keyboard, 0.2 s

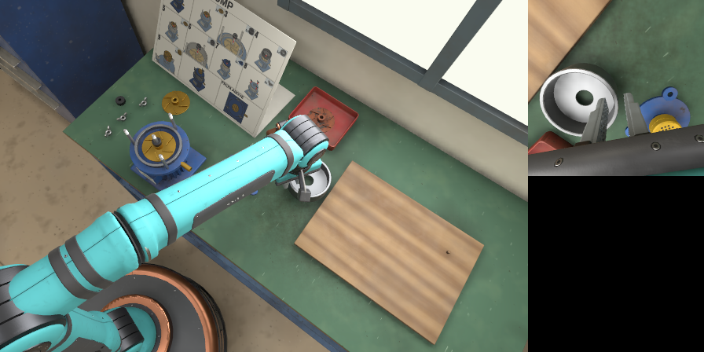R 91 859 325, 0 100 0, -93 0 -37, 24. Camera 922, 2 93 37, 100 -2 0

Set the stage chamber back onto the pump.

> f15
